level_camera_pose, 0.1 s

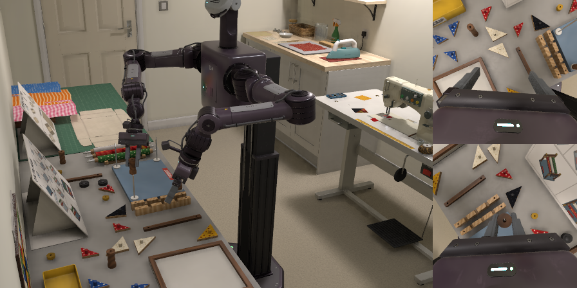R -315 823 1645, -4 89 -45, -99 1 10, 27. L -134 783 1371, -42 91 5, 13 0 99, 110. Base. Camera 997, 1 41 91, 100 -1 0
R421706661496589455401501510027 L466696593458591505513500599110 B500500500

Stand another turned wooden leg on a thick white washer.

R421708661496589455401500510000
